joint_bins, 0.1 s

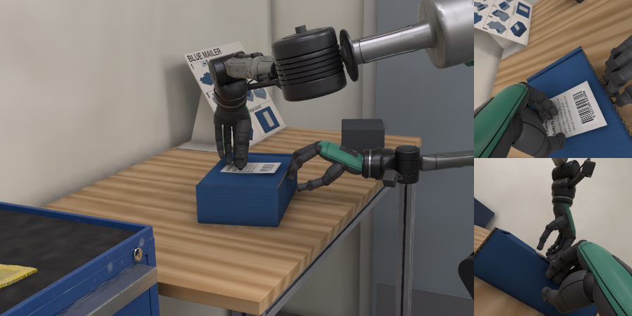R joints 13 9 -54 89 102 21 -87, 472 139 59, 68 42 -61, 52 31 79, 13, tips 15 32 124, 21 60 125, 4 60 124, -12 62 121, -28 64 109. L joints 73 47 -80 77 90 -55 -24, 568 205 97, -7 9 -99, -65 75 12, 30, tips 15 -26 124, 19 -71 127, 4 -70 127, -13 -68 122, -28 -70 109. Torso joints 350. Base. Camera -387 1209 484, 67 -69 -26, -73 -69 -3

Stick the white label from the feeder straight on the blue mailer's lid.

128 128 128 128 128 128 128 38 128 128 128 128 128 128 128 128 128 128 128 128 128 128 128 127 132 127 139 123 129 137 91 128 128 128 128 128 128 128 128 128 128 128 128 128 128 128 128 128 128 128
